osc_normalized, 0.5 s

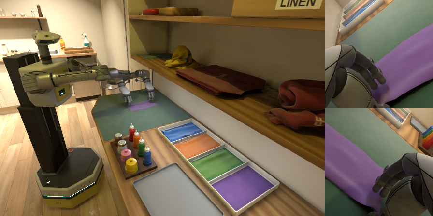R 551 170 25, 3 -4 -100, 57 -82 5, 35, tips 14 25 134, 25 76 135, 7 77 135, -11 43 71. L 724 265 27, 3 -5 -100, -51 86 -6, 35, tips 14 -25 134, 26 -76 135, 7 -76 135, -11 -43 70. Base. Camera 861 -1202 699, -1 89 -46, 100 2 2

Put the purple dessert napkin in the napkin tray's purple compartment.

[-0.024, 0.052, 0.026, 0.000, 0.000, 0.000, 0.31, 0.000, 0.000, 0.000, 0.000, 0.000, 0.000, 0.000, 0.000, 0.000, 0.000, 0.000, 0.000, -0.030, 0.045, 0.024, 0.000, 0.000, 0.000, 0.30, 0.000, 0.000, 0.000, 0.000, 0.000, 0.000, 0.000, 0.000, 0.000, 0.000, 0.000, 0.000, 0.000, 0.000, 0.000]
